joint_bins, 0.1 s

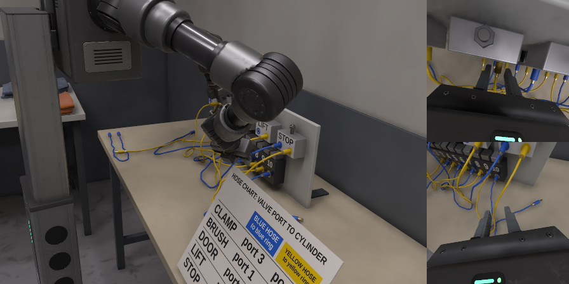R joints 56 64 -121 128 23 -41 60, 400 -266 194, 61 35 -71, 50 -87 0, 30. L joints 74 22 -96 85 -64 -29 141, 601 148 200, 34 -4 -94, -12 -99 0, 30. Torso joints 943. Base. Camera -240 -1161 687, 48 80 -37, 86 -51 3

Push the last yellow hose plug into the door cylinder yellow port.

128 128 128 128 128 128 128 69 130 136 125 145 130 129 120 69 128 128 128 128
